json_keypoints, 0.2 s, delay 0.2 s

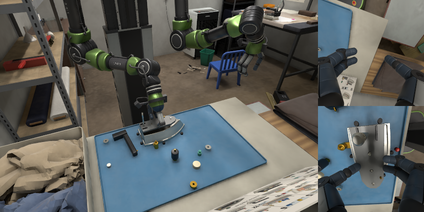R 379 -26 870, 0 -1 -100, -100 1 0, 45, tips 0 -30 129, 12 32 131, -12 32 131. L 381 422 1018, 0 0 -100, -20 98 0, 60, tips 0 39 137, 12 -38 138, -12 -38 138. Base. Camera 975 -220 1419, -76 27 -59, 36 93 -4
{"right": {"points": [379.1, -24.6, 990.4, 411.5, -26.1, 870.4, 346.6, -25.6, 870.4], "thumb": [0.0, -29.9, 128.5], "index": [11.5, 32.0, 131.1], "middle": [-11.5, 32.1, 130.9]}, "left": {"points": [380.6, 422.3, 1138.2, 372.5, 461.2, 1018.1, 388.6, 383.0, 1018.2], "thumb": [0.0, 39.1, 136.7], "index": [11.5, -37.9, 138.0], "middle": [-11.5, -37.9, 138.0]}, "base": [0.0, 0.0, 0.000]}

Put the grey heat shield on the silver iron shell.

{"right": {"points": [378.0, -24.4, 989.0, 403.0, -25.7, 869.0, 353.0, -25.3, 869.1], "thumb": [0.0, -14.1, 121.5], "index": [11.5, 18.0, 126.1], "middle": [-11.5, 18.9, 126.8]}, "left": {"points": [380.4, 422.1, 1138.2, 372.4, 460.8, 1018.1, 388.4, 382.8, 1018.3], "thumb": [0.0, 39.2, 136.8], "index": [11.5, -37.3, 137.6], "middle": [-11.5, -37.3, 137.7]}, "base": [0.0, -0.1, 0.000]}
